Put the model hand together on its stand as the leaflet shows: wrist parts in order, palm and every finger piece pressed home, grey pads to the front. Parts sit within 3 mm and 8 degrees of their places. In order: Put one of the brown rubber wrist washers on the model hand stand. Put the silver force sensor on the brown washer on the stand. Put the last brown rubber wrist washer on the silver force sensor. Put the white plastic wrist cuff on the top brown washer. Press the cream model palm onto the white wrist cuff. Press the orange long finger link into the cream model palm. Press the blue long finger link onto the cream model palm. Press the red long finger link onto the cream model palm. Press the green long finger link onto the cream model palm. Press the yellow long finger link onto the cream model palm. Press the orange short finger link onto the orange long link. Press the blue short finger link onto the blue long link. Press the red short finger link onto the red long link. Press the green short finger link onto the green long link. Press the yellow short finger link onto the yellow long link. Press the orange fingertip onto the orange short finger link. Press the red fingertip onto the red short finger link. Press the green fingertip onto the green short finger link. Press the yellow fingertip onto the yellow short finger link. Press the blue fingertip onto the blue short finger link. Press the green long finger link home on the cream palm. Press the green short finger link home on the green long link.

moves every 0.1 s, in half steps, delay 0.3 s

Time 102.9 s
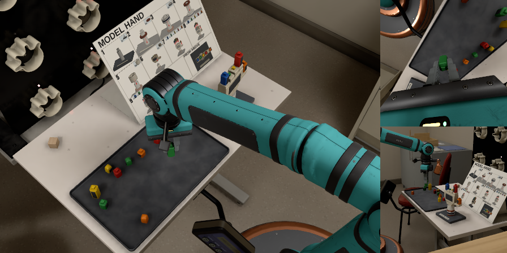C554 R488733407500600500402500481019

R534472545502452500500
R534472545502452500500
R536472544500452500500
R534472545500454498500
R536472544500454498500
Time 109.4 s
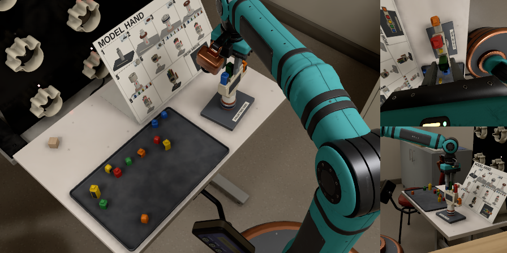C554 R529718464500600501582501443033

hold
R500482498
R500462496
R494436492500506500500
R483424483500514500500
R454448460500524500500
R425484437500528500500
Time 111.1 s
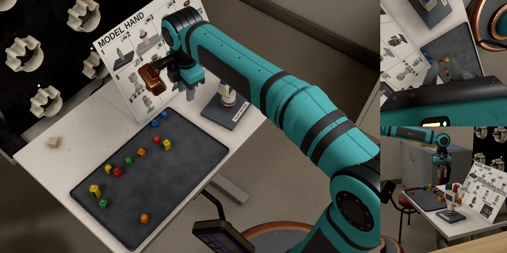C554 R493718436501600501550500414029

R398542420500532502497
R400542418500532502500
R400542418498532502500
R400544418498532502500
R400542420500532502500
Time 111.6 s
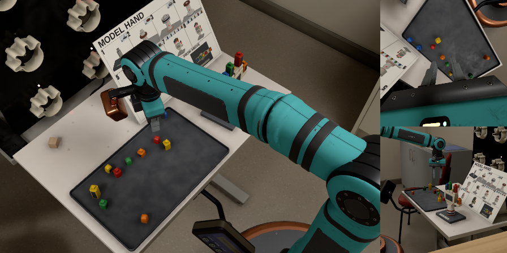C554 R473727420501600501530500405032

R401542422500532502500
R400544420500530502500
R403546422498530502500
R415552432498530502500
R432556445500530502500
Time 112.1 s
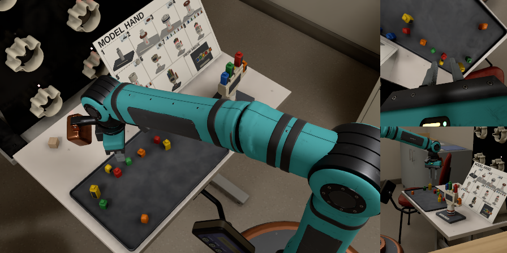C554 R451737403501600501506501400030

R458550466500522502500
R481538483
R496520496
R500508500500502502500
hold
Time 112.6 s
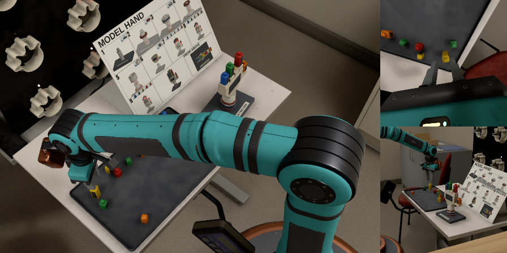C554 R434748389501600501484501401030

R502498500
hold
hold
hold
hold
R502498502
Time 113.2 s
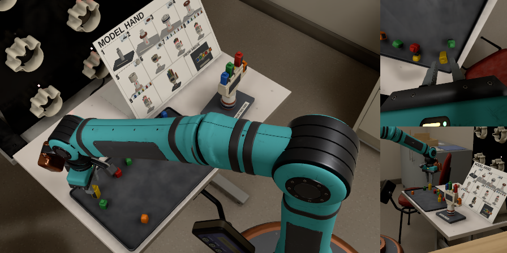C554 R433751389500600500482500402030

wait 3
R502512500
R502528500
R502538500
R500538500
R502528500
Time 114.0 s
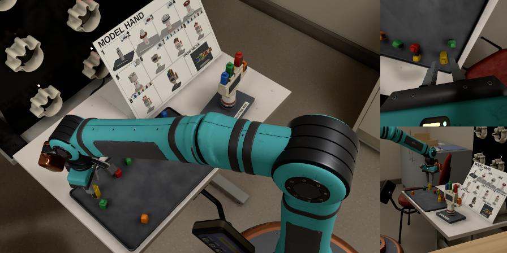C554 R433752389500600500482500402030

R502516500
R502506500
hold
hold
R502498500500498500481
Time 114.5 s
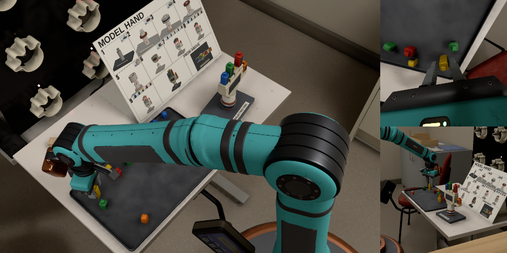C554 R433759389500600500482500402030

hold
hold
hold
R502494500
R502480500500498500492
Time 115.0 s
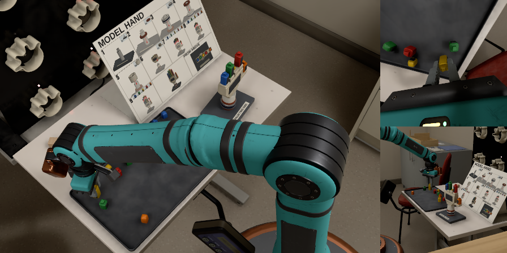C554 R433759389500600500483500402019

R506462504500496500500
R527440519500486500500
R552426540500478500500
R577424561500474500500
R591428572500472500500
R597434576500472500500
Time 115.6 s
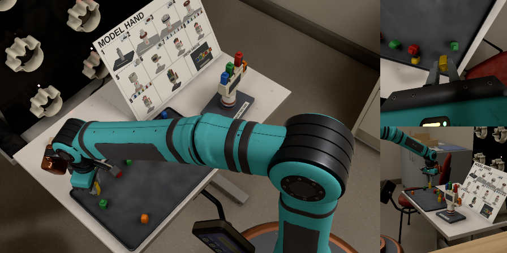C554 R435754390500600500486500401019

R599436576500472500500
R599436578500472498500
R599438578502470498500
R600440580502470498500
R600440580502470498500
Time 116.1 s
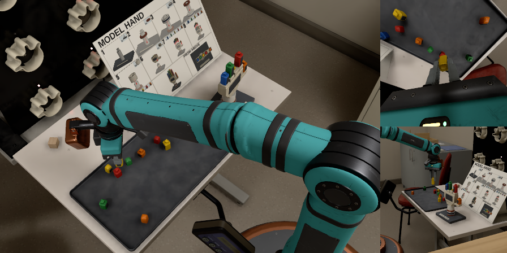C554 R453739405499600500507500400019

R600440582500472498500
R602440580500472498500
R602440580502472498500
R601438578502470500500
R601438578502470498500
